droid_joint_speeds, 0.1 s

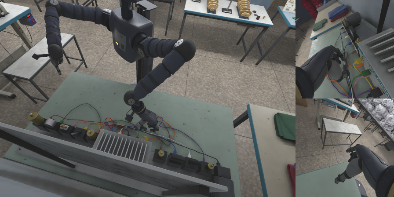R joints 110 22 -117 94 -91 103 -15, 544 -179 142, 16 -1 -99, -10 -99 0, 72, tips 15 -13 123, 15 105 124, 6 44 74, -10 40 66, -21 39 59. L joints -11 123 -16 115 -99 80 -19, 359 575 135, 20 15 -97, 60 -80 0, 6, tips 18 -31 106, 18 -62 108, 6 -43 74, -10 -41 66, -21 -40 59. Torso joints 650. Base. Camera 583 766 862, -41 -40 -82, -75 66 5

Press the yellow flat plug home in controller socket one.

[0.00, 0.00, 0.00, 0.00, 0.00, 0.00, 0.00, 0.26, 0.000, 0.000, 0.000, 0.000, 0.000, 0.000, 0.000, 0.000, 0.000, 0.000, 0.000, 0.000, 0.000, 0.000, 0.000, -0.10, -0.02, 0.08, -0.08, 0.00, 0.00, -0.02, 0.93, 0.000, 0.000, 0.000, 0.000, 0.000, 0.000, 0.000, 0.000, 0.000, 0.000, 0.000, 0.000, 0.000, 0.000, 0.000, 0.000, 0.000, 0.000, 0.00]
